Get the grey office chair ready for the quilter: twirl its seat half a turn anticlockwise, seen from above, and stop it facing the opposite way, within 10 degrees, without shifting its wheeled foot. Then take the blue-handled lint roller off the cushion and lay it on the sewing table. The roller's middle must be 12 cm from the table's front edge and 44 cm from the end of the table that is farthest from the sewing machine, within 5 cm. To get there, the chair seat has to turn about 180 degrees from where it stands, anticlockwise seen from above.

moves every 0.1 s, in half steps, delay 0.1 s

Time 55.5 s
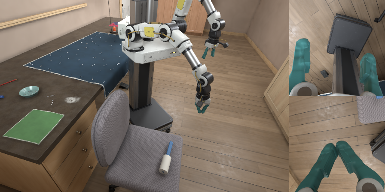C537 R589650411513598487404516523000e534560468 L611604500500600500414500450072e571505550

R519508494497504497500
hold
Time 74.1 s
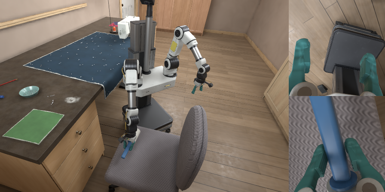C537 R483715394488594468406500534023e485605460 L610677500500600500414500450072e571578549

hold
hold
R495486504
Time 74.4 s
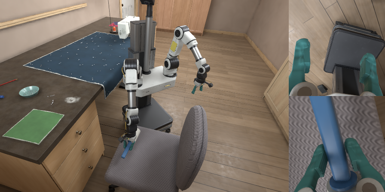C537 R483715394488594468406500534023e485605460 L610677500500600500414500450072e571578549

R489472506
R477448512
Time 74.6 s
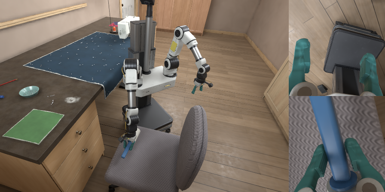C537 R482713394488594468406500534023e484603461 L610677500500600500414500450072e571578549

R464426519501502502500
R456410526501502504500
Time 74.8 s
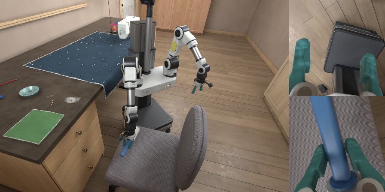C537 R479708395488594468406499534023e481599465 L610677500500600500414500450072e571578549

R450402527
R446398529503502503500
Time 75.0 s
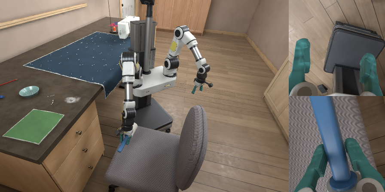C537 R475699398486594468406498535023e479593471 L610677500500600500414500450072e571578549

R443400530504502505500
R441402533
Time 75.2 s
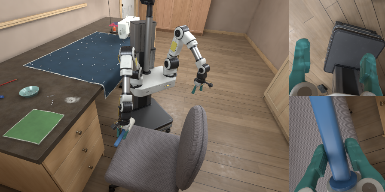C537 R470689401485594469407497535023e477588478 L610677500500600500414500450072e571578549

R438406534501502504500
R436408535501502504500
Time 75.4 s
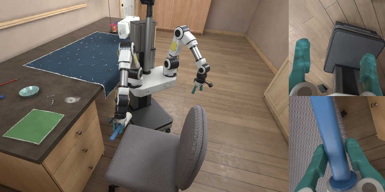C537 R464680404484594469407495536023e476585485 L610677500500600500414500450072e571578549

R432410536504502505500
R429414539504502505500
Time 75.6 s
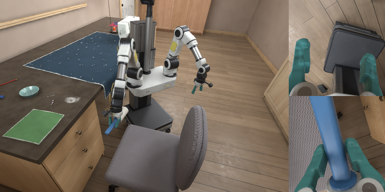C537 R458671407482594470407494536023e477582491 L610677500500600500414500450072e571578549

R425418540504504505500
R419422542
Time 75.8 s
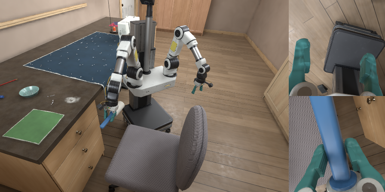C537 R451663411480594471407492537023e478580496 L610677500500600500414500450072e571578549

R416426545501504504500
R414434546502502506500
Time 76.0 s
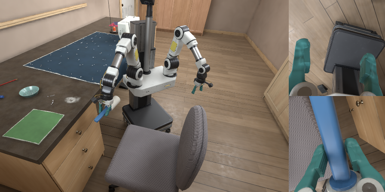C537 R443656415479594472408491538023e478579500 L610677500500600500414500450072e571578549

R410440547503502508500
R405448551503502508500
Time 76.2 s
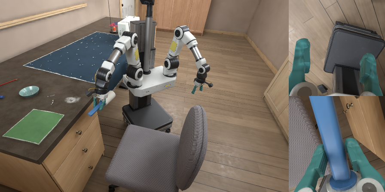C537 R435649419477593472408489538023e479579502 L610677500500600500414500450072e571578549

R402456552503504509500
R398468556506504511500
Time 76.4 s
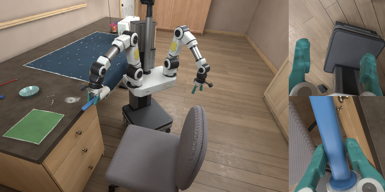C537 R425645425475593473409486539023e478579504 L610677500500600500414500450072e571578549

R398480554506502513500
R397492556506502511500
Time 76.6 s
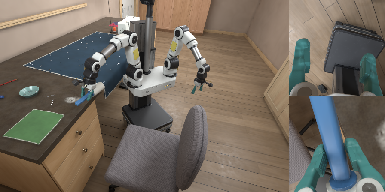C537 R415642430471593476410482539023e477579504 L610677500500600500414500450072e571578549

R398502556
R402514554499502496500e456510494
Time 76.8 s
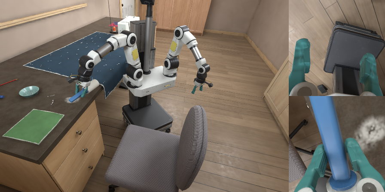C537 R405642435468592477411479539023e474579503 L610677500500600500414500450072e571578549

R411526549494502487500e445514493
R427538540489502480500e441518495
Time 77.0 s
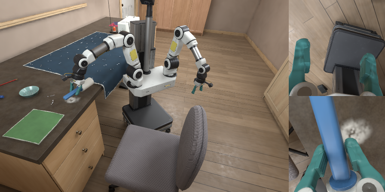C537 R396644440470593477410481540023e469581502 L610677500500600500414500450072e571578549

R447544531489502479500
R465546520490502482500
